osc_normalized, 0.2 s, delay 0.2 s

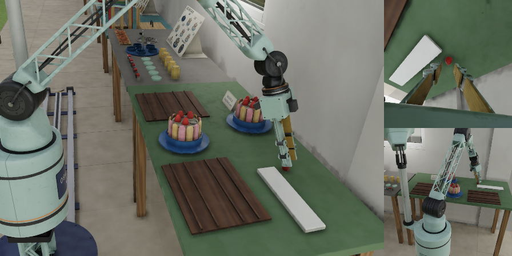R 963 -143 56, 29 -23 -93, 60 80 0, 42. Base. Camera 478 -1209 743, 11 87 -47, 99 -9 7

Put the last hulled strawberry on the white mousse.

[0.001, -0.003, -0.024, 0.000, 0.000, 0.000, 0.52, 0.000, 0.000, 0.000]
